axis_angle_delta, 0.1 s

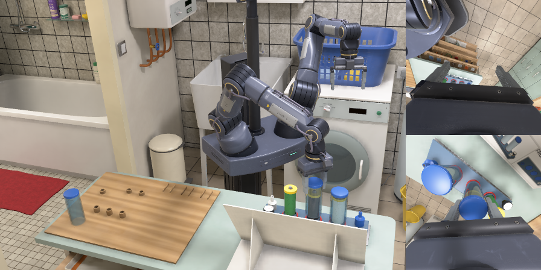R 538 -122 172, 0 0 -100, -15 -99 0, 57. L 248 281 353, 17 -11 -98, 56 83 0, 110. Base. Camera 1595 -1024 1125, -80 37 -47, 46 89 -8

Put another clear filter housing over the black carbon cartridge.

right position: 0.0 0.1 -1.1; rotation: -0.01 0.06 1.00 1.2; gripper: 4.8
left position: 0.0 0.0 0.0; rotation: 0.50 -0.87 0.03 0.1
base: 0.0 0.0 0.0
